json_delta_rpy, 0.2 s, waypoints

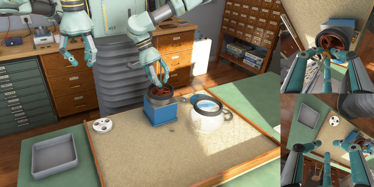R 498 -223 1137, 0 0 -100, -5 100 0, 36, tips 0 -26 147, 22 13 147, -22 13 147. L 452 63 968, 39 25 -88, -75 -47 -47, 23, tips 0 18 146, 18 -10 146, -18 -9 146. Base. Camera 1119 -247 1393, -80 26 -55, 33 94 -3

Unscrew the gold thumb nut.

{"right": {"position": {"x": 0.4, "y": -0.1, "z": -0.3}, "index": {"index_x": 0.4, "index_y": 0.1, "index_z": 0.1}, "middle": {"middle_x": -0.4, "middle_y": 0.1, "middle_z": 0.1}}, "left": {"position": {"x": 1.4, "y": -3.4, "z": 0.8}, "rotation": {"roll": 0.1, "pitch": 0.0, "yaw": 29.0}, "grip": 0.05, "thumb": {"thumb_x": 0.0, "thumb_y": -12.1, "thumb_z": -5.5}, "index": {"index_x": -18.6, "index_y": 9.8, "index_z": -9.9}, "middle": {"middle_x": 16.1, "middle_y": 8.7, "middle_z": -8.9}}, "base": {"forward": 0.2, "left": -0.2, "turn_left": 0.0}}
